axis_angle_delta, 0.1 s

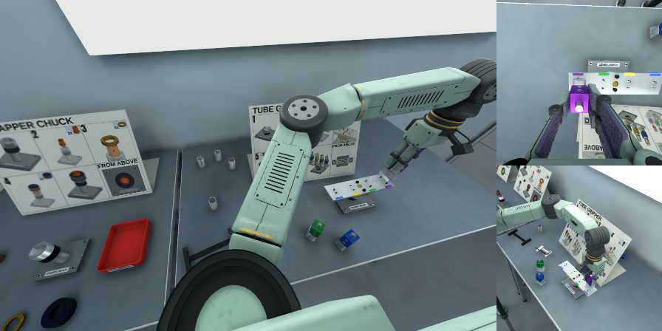R 475 -546 160, 0 1 -100, -3 100 1, 27. Base. Head -12 48. Camera 233 -17 540, 65 -14 -74, -21 -98 0

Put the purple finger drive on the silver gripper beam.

position: 0.0 -0.5 -0.2; rotation: -0.95 -0.29 -0.13 0.5; gripper: 0.0
base: 0.0 0.0 0.0
head: -0.1 0.0
